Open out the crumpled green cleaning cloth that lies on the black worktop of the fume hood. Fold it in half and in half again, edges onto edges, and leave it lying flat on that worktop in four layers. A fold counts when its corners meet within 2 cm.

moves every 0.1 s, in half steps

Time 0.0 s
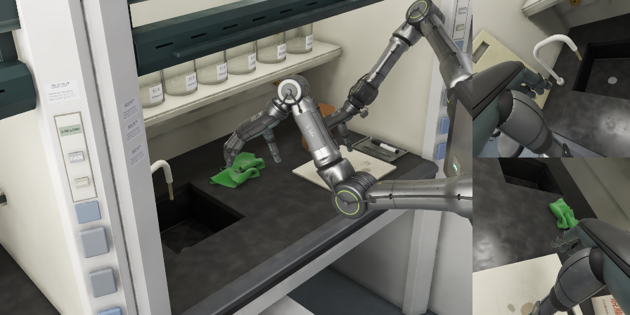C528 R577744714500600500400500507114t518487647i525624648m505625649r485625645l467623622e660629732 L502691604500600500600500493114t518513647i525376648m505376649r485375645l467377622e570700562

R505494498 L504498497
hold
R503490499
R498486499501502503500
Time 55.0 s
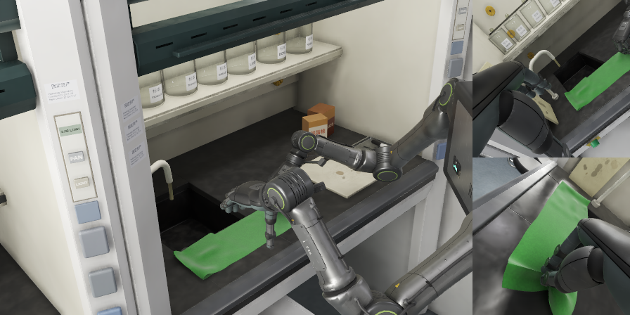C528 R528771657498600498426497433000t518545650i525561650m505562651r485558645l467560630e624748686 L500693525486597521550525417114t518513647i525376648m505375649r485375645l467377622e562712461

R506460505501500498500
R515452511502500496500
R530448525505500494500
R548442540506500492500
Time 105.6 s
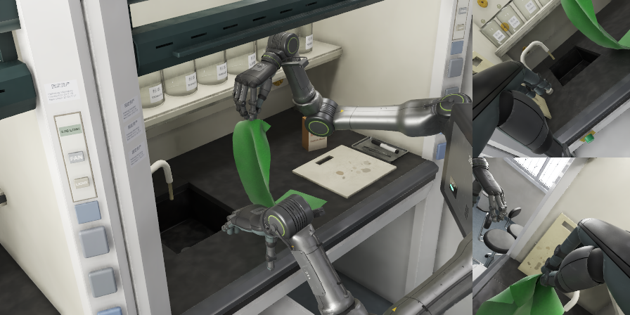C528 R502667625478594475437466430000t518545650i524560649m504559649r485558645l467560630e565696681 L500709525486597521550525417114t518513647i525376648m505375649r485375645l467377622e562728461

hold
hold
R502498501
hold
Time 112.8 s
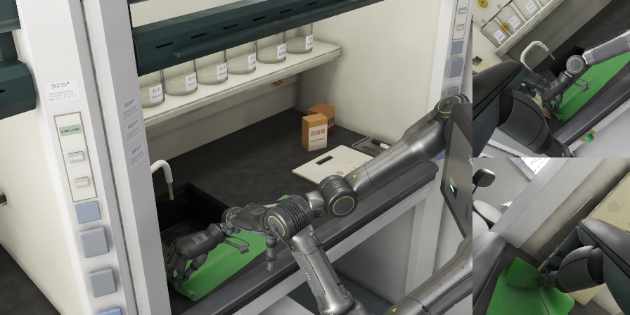C528 R443767563450584479434447446000t518545650i524560649m504559649r485558645l467560630e567732613 L500709524486597521550525417114t518513647i525376648m505375649r485375645l467377622e562728461

R523442517500494496500
R530426521499492493500
R535412525500490491500
R538406531501490489500
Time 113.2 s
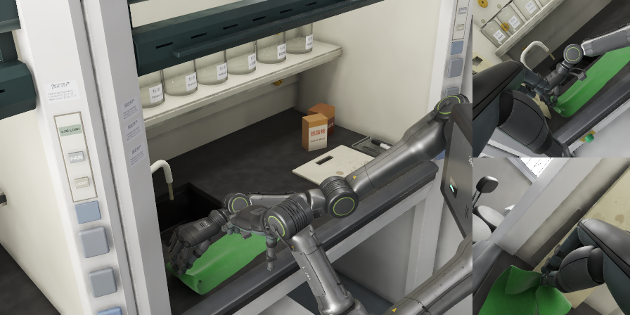C528 R447757566453586477435449444000t518545650i524560649m504559649r485558645l467560630e568735617 L500709524486597521550525417114t518513647i525376648m505375649r485375645l467377622e562728461

R542404537501490487500
R545404545502490486500
R550404550503488484500
R553406558504488482500
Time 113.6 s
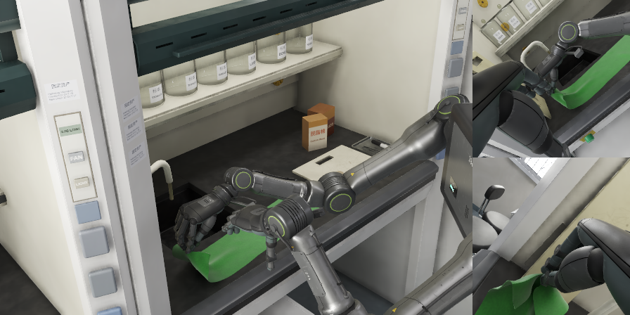C528 R454742572461589476434455440000t518545650i524560649m504559649r485558645l467560630e567734623 L500709524486597521550525417114t518513647i525376648m505375649r485375645l467377622e562728461

R557408562504488482500
R559412567506488483500
R563416569507488481500
R567424573507490481500
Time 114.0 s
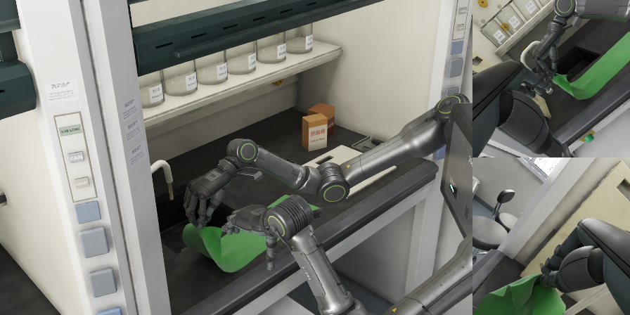C528 R463728582470593477434462434000t518545650i524560649m504559649r485558645l467560630e564731632 L500709524486597521550525417114t518513647i525376648m505375649r485375645l467377622e562728461

R570430577508492482500
R573438580508494484500
R575444581509494485500
R576456582509496485500
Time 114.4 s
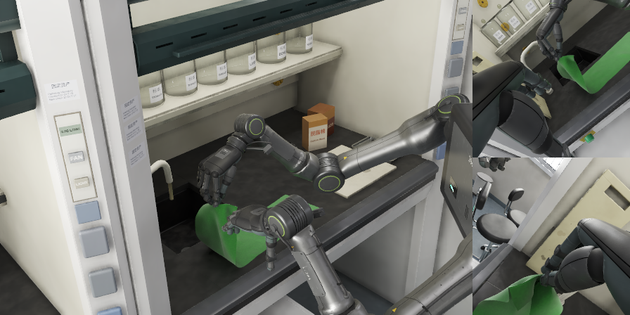C528 R474718594479596480434471431000t518545650i524560649m504559649r485558645l467560630e563727643 L500709524486597521550525417114t518513647i525376648m505375649r485375645l467377622e562728461

R577464585511496485500
R581476586510498487500
R583488587510498489500
R583502587510498489500
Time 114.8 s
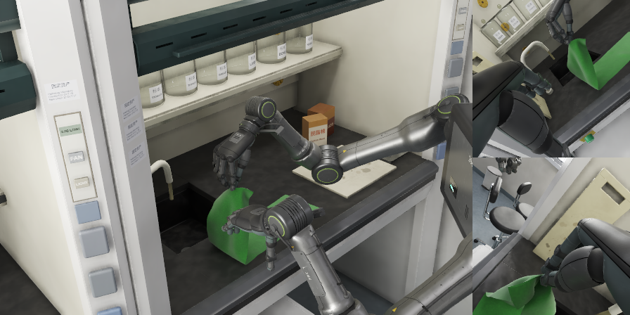C528 R487714608485598485433479428000t518545650i524560649m504559649r485558645l467560630e565727655 L500709525486597521550525417114t518513647i525376648m505375649r485375645l467377622e562728461

R581512586510500489500
R579522586508500488500
R578528583507500490500
R575536579506498492500
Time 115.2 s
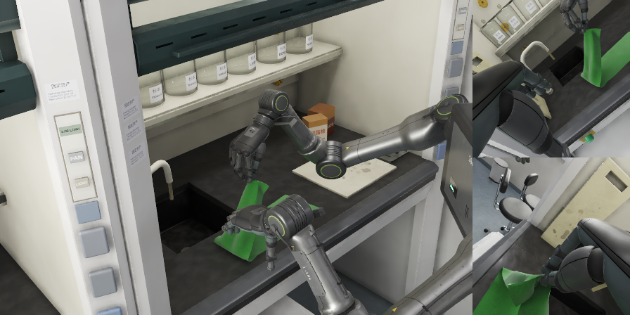C528 R500717622490599490432486428000t518545650i524560649m504559649r485558645l467560630e572730668 L500709525486597521550525417114t518513647i525376648m505375649r485375645l467377622e562728461

R572542578506498492500
R569548574506498492500
R566550571506500492500
R564552565508500493500
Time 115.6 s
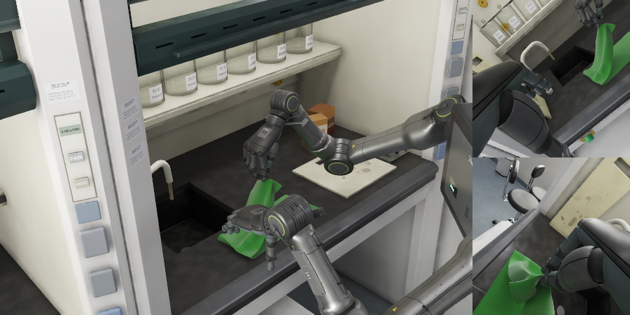C528 R510723633493600493432490427000t518545650i524560649m504559649r485558645l467560630e581735681 L500709525486597521550525417114t518513647i525376648m505375649r485375645l467377622e562728461

R562554562508500493500
R558554560508500493500
R555556557506500492500
R552556555506500492500
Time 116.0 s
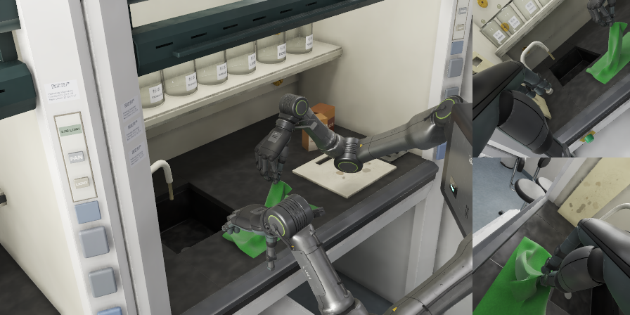C528 R521734645497600498432496427000t518545650i524560649m504559649r485558645l467560630e592739690 L500709525486597521550525417114t518513647i525376648m505375649r485375645l467377622e562728461

R550556550508500493500
R546554548509500491500
R544552543509500491500
R538548537509500491500
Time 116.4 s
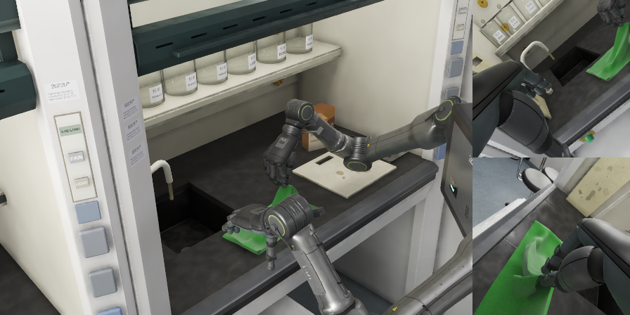C528 R528743653502600502432503427000t518545650i525560649m504559649r485558645l467560630e602742696 L500709525486597521550525417114t518513647i525376648m505375649r485375645l467377622e562728461

R533542533508500493500
R524532524507500494500
R518522517504500495500
R512512508504500497500
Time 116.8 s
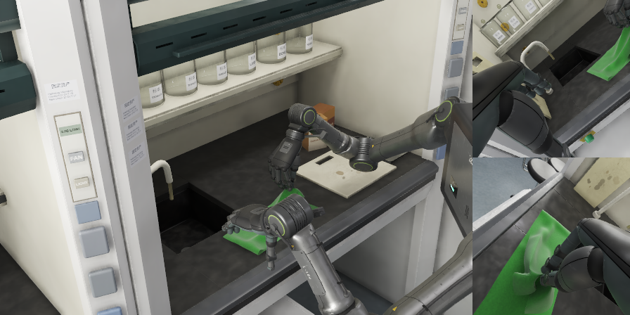C528 R533749658505600506432508427000t518545650i525560650m504559649r485558645l467560630e607744699 L500709525486597521550525417114t518513647i525376648m505375649r485375645l467377622e562728461

R507504503
hold
hold
hold
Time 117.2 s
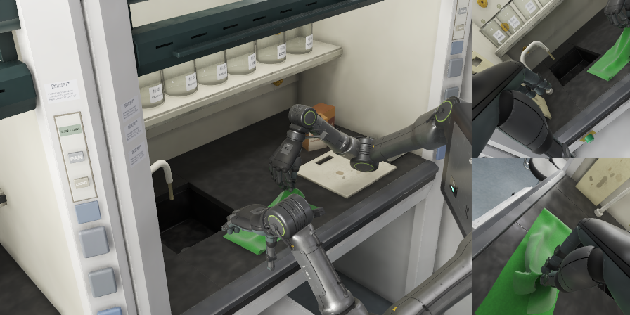C528 R533750658506600506432509427000t518545650i525561650m504559649r485558645l467560630e607744699 L500709525486597521550525417114t518513647i525376648m505375649r485375645l467377622e562728461

hold
hold
R499500497
hold
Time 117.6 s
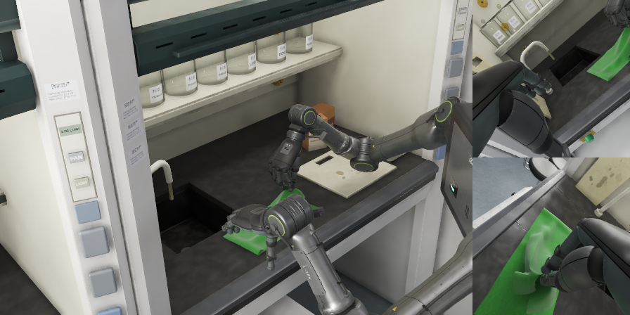C528 R533750658506600506432509427000t518545650i525561650m504559649r485558645l467560630e607744699 L500709525486597521550525417114t518513647i525376648m505375649r485375645l467377622e562728461

R499500497
hold
hold
R504502500
R507508503503500499500
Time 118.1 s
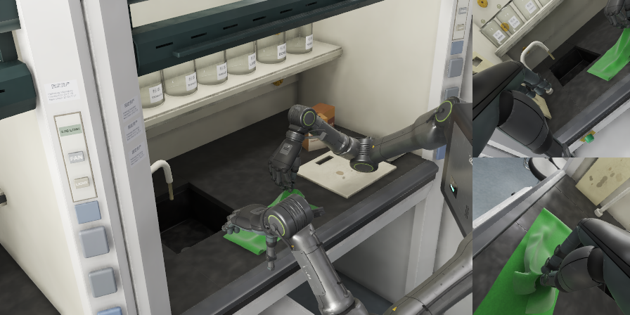C528 R533750658506600506432509427000t518545650i525561650m504559649r485558645l467560630e607745698 L500709525486597521550525417114t518513647i525376648m505375649r485375645l467377622e562728461

R512520508504500495500
R514530513508500493500
R516538514509500491500
R517540515511500492500
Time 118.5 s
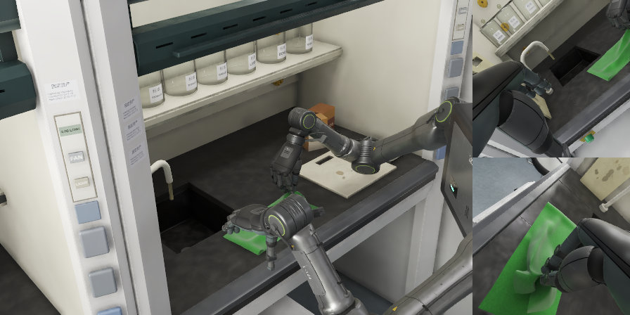C528 R535755660509599510432513428000t518545650i525561650m504559649r485558645l467560630e608747697 L500709525486597521550525417114t518513647i525376648m505375649r485375645l467377622e562728461

R516540514511500492500
R514540513511500492500
R513538510508500493500
R512534508508500493500
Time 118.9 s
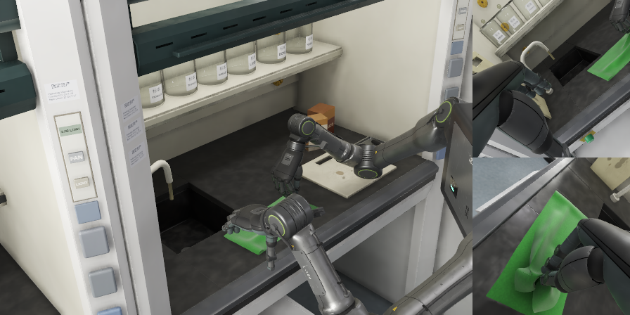C528 R537762663514598515433521429000t518545650i525561650m504559649r485558645l467560630e610750695 L500709525486597521550525417114t518513647i525376648m505375649r485375645l467377622e562728461

R510526507
R508518506
R505510503503500499500
hold
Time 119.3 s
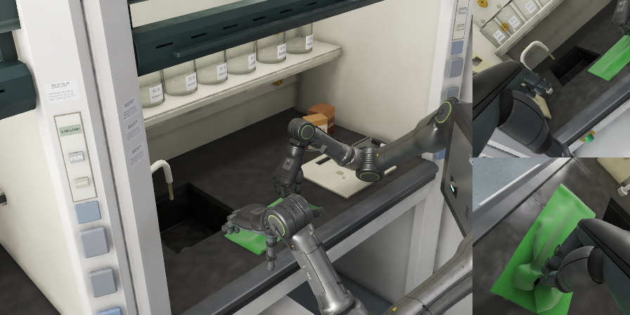C528 R538765664516597517434524429000t518545650i525561650m504559649r485558645l467560630e611752694 L500709525486597521550525417114t518513647i525376648m505375649r485375645l467377622e562728461

hold
hold
hold
R504498502
R506502505
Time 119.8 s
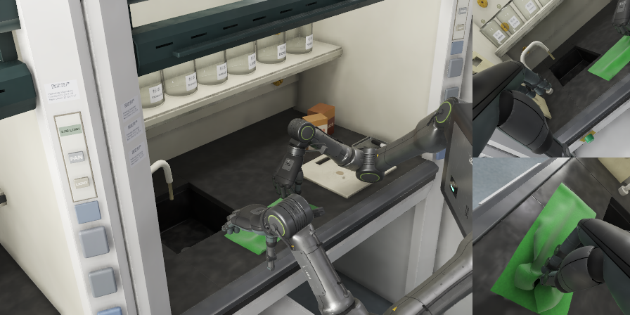C528 R538766664516597518434524429000t518545650i525561650m504559649r485558645l467560630e611753693 L500709525486597521550525417114t518513647i525376648m505375649r485375645l467377622e562728461

R510506507
R513512510
R511518510497500501500
R510522507496500505500
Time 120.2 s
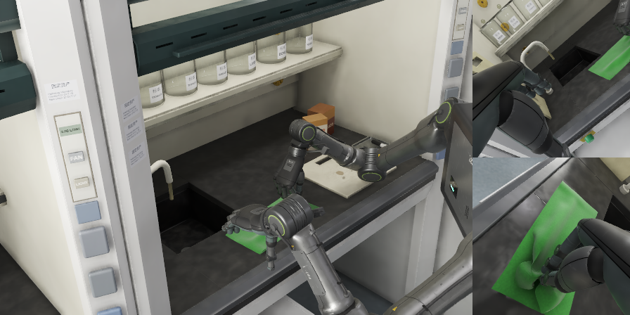C528 R539768665516597518434524429000t518545650i525561650m504559649r485558645l467560630e614753695 L500709525486597521550525417114t518513647i525376648m505375649r485375645l467377622e562728461

R508526506491500509500
R508524506487500514500
R510522507480500519500
R511520510476500522500
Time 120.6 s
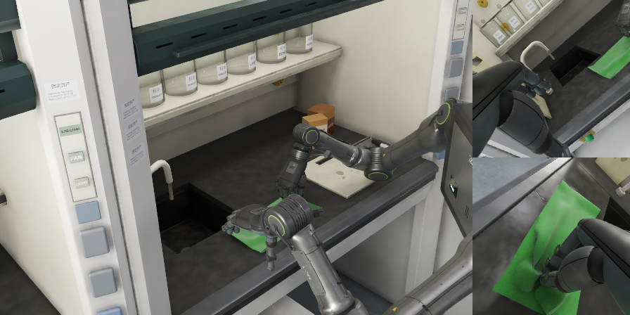C528 R540772666510599511433515428000t518545650i525561650m504559649r485558645l467560630e621754698 L500709525486597521550525417114t518513647i525376648m505375649r485375645l467377622e562728461

R512516508476500522500
R510512507481500518500t501519494
R508508506488500512500t501515496i500499500m501498499r500502500l500502500
R506508505493500506500t501510497i500498499m501499499
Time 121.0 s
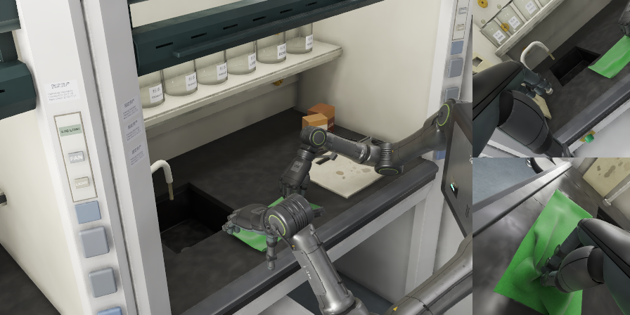C528 R541773667500600500432500427000t518545650i525561650m504560650r485558645l467560630e631753704 L501709525486597521550525417114t518513647i525376648m505375649r485375645l467377622e562728461

R506506505t500503498i501505501m500503499r500506500l500506500
R506506505t500505498i500498498m500499498r500502500l500503500
R508506506t500501498i500500498m500502498r500505500l500505500
R508504506t500501499i500498498m500500499r500502500l500502500
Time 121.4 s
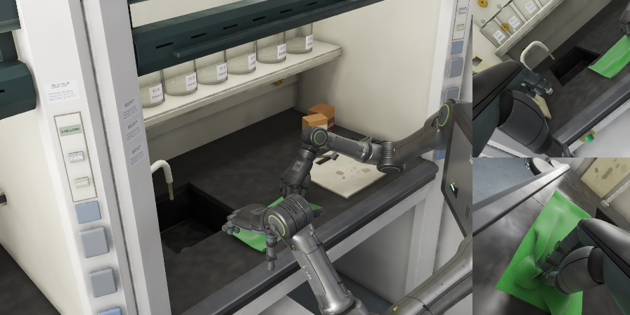C528 R542774668499600499432498427000t518548648i525565650m504563649r485562645l467565630e633752706 L500709525486597521550525417114t518513647i525376648m505375649r485375645l467377622e562728462

R508504506t500497499i500501498m501504499r500505500l500505500
R508502506l500503500
R508502506t500492500i499504498m501507500r500506500l500506500
R508502506t500492501m500503501r500503500l500503500
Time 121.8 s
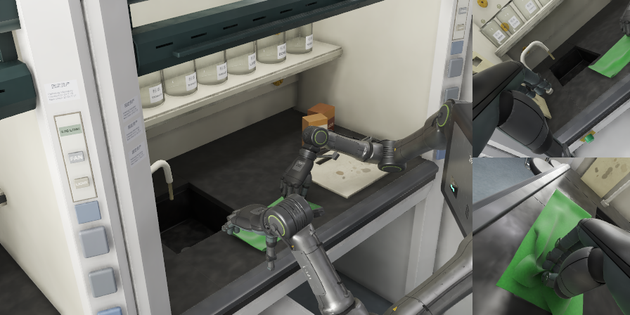C528 R542774668499600499432498427002t518547646i525567648m505568648r485567645l467570630e634752707 L500709525486597521550525417114t518513647i525376648m505375649r485375645l467377622e562728462

R508502506t500488501i500506501m499505501r500506500l500506500
R508502506t500488501
R508502506t500485501i500506502m500507500r500507500l500507500
R508502506i500503501m500505500r500503500l500503500
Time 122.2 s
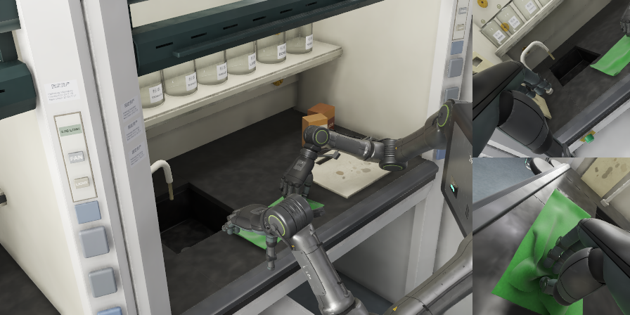C528 R543774669499600499432498427018t518537647i525573649m505573649r485574645l467576630e635751708 L500709525486597521550525417114t518513647i525376648m505375649r485375645l467377622e562728462

R508502506t500487501i500505500m500507500r500505500l500505500
R508502506i500504500m500503500
R508502506t500488501i500508500m500506500r500506500l500506500
R508502506t500487500i500510500m500507500r500508500l500508500
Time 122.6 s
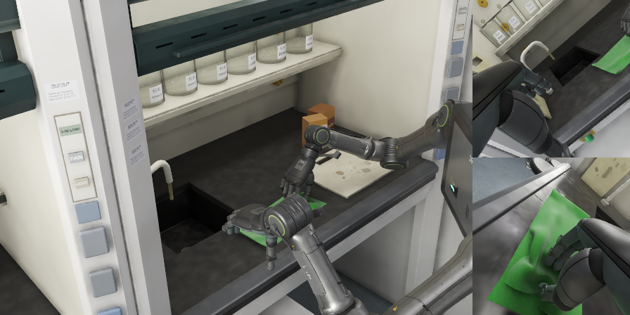C528 R544774670499600499432498427033t518527647i525578649m505579649r485579645l467581630e637750709 L500709525486597521550525417114t518513647i525376648m505375649r485375645l467377622e562728462

Rt500485500i500510500m500509500r500509500l500509500
R504500502r500507500
R502490501
R503476499t500498501i500501500m500500501r500501500
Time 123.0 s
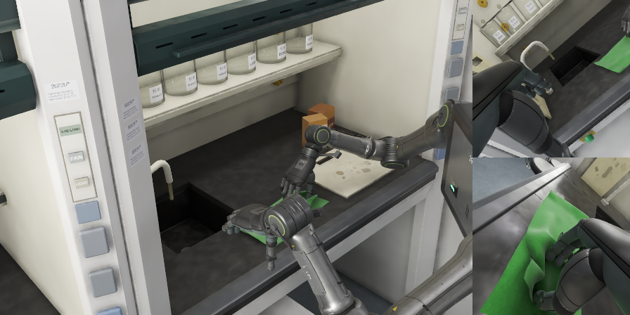C528 R545774671499600499432499427055t518515647i525588649m505587649r485588645l467590630e637750709 L500709525486597521550525417114t518513647i525376648m505375649r485375645l467377622e562728462

R503456499t500509501i500497500m500498500r500496500l500496500
R503442499t501516500i500495500m500497500r500494500l500494500
R503440499t501516499i500494500m500497499
R503450499t500502500i500502500m500502500r500504500l500504500
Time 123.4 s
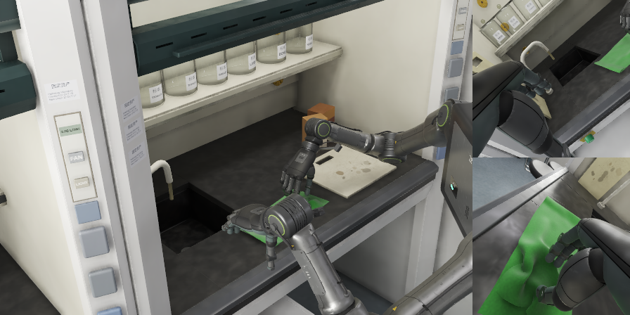C528 R545766671499600499432498427039t519527648i525583649m505585649r485583645l467585630e635745713 L500709525486597521550525417114t518513647i525376648m505375649r485375645l467377622e562728462

R501468498
hold
hold
hold
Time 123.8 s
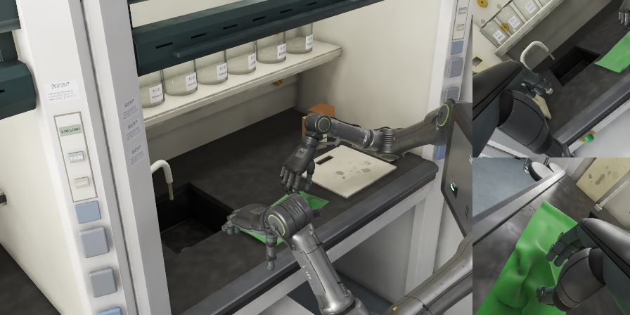C528 R545763671499600499432498427045t518524648i525587649m505587649r485589645l467591630e634743714 L500709525486597520550525417114t518513647i525376648m505375649r485375645l467377622e562728462

hold
R504498495t500497500i500503500m500503500r500502500l500503500
R508500493t500498500i500502500m500502500r500501500l500502500
R510504487500498500500t500495500i500505500m500505500r500505500l500505500
R514506484t500498500i500501500m500501500r500501500l500501500
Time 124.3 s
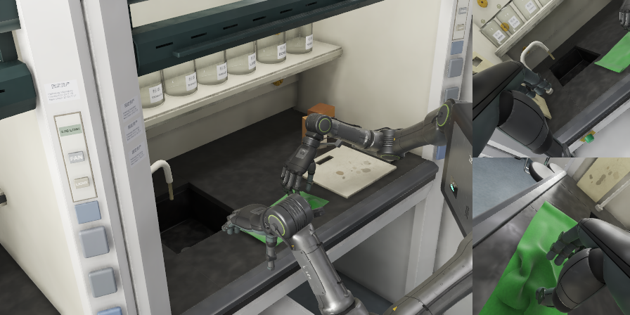C528 R546763670499600499432498426052t518521648i525591649m505591649r485591645l467594630e635743714 L500709525486597520550525417114t518513647i525376648m505375649r485375645l467377622e562728461

R515506483501496498500t500496500i500504500m500504500r500504500l500504500
R516506481t500499500i500501500m500501500r500501500l500501500
R516506479503496499500t500495500i500504500m500504500r500505500l500504500
R516506479502496501500t500499500i500501500m500501500r500501500l500501500
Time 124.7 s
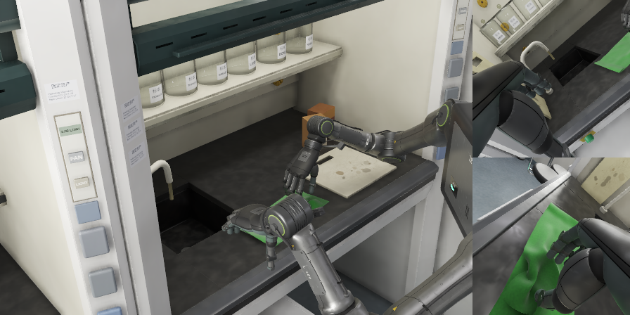C528 R548765667500600500434499425058t518518648i525594649m505594649r485595645l467597630e635745712 L500709525486597520550525417114t518513647i525376648m505375649r485375645l467377622e562728462

R516506479502496501500t500496500i500504500m500504500r500504500l500504500
R516508479500496500500t500499500i500501500m500501500r500501500l500501499
R516508479501496498500t500496500i500504500m500504500r500504500l501504499
R518508480501496498500t500499500i500501500m500501500r500501500l501500500
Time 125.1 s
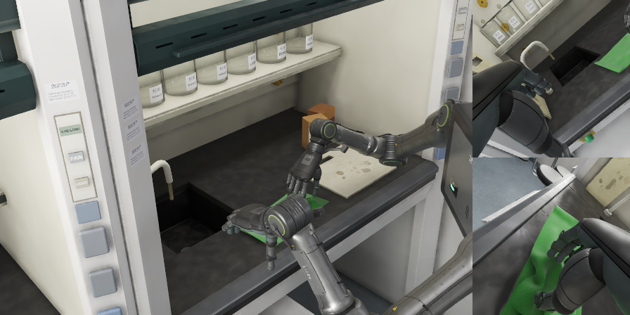C528 R550766664500600500435500424064t517515648i525597649m505597649r485598645l467600630e636748711 L500709525486597520550525417114t518513647i525376648m505375649r485375645l467377622e562728462

R516508479501496498500t500496500i500504500m500504500r500504500l501503500
R516508481t500493500i500506500m500506500r500506500l500506500
R512514484500496500500t500492500i500508500m500508500r500508500l500505500
R510520489
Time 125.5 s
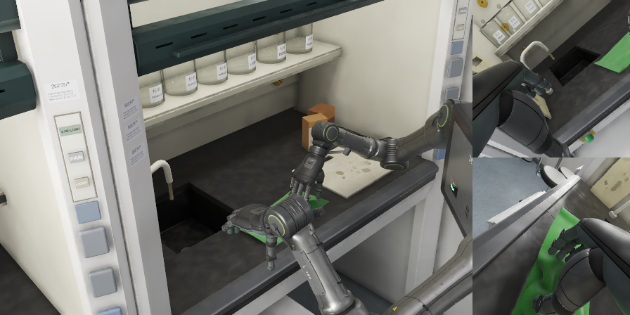C528 R552768661500600500437500422078t517508648i525604649m505604649r485604645l467606630e637751708 L500709525486597521550525417114t518513647i525376648m505375649r485375645l467377622e562728462

R508528493l500502499
R504532495
R504530497
R503522499l500501500
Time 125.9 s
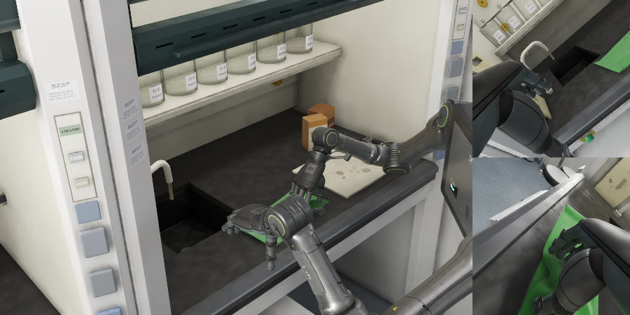C528 R553773661501600500437500422081t517506648i525605649m505605649r485606645l467608629e638754706 L500709525486597521550525417114t518513647i525376648m505375649r485375645l467377622e562728462

R503512499
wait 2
Rt501500500
Ri500501500
hold
Rt501497500i500504500m501504500r500503500l500502499
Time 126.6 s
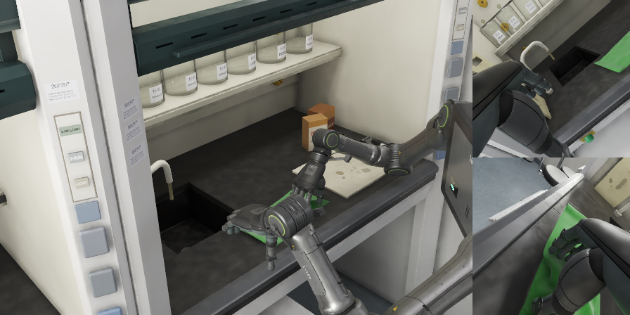C528 R553774660500600500437500422081t517506648i525605649m504605649r485606645l467608629e639755705 L500709525486597521550525417114t518513647i525376648m505375649r485375645l467377622e562728462

R505504503500500500500t501496500
R506504505i500504500m501505501l500502499
R508504506t501494500i500506500m500507501r500503500l500503499
R508504506i500505500m500505501r500502500
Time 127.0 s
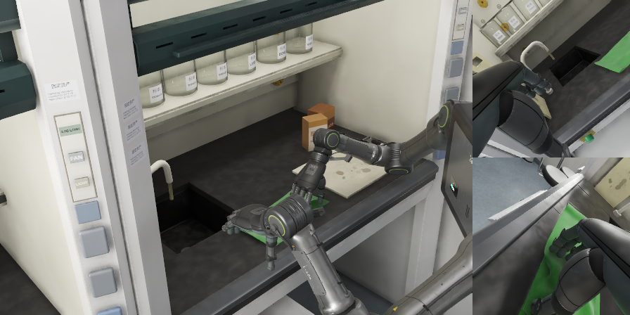C528 R553774661499600500437499422090t518502648i525611649m505609649r485610645l467612628e640754706 L501709525486597521550525417114t518513647i525376648m505375649r485375645l467377622e562728462

R508504506t501491500i500507500m500508501r500505500l500503499
R507504508t501494500i500504500m500506500r500502500
R507504508t500492499i500505500m500509500r500505500l500504498
R507504508t500494499i500501500m500508500
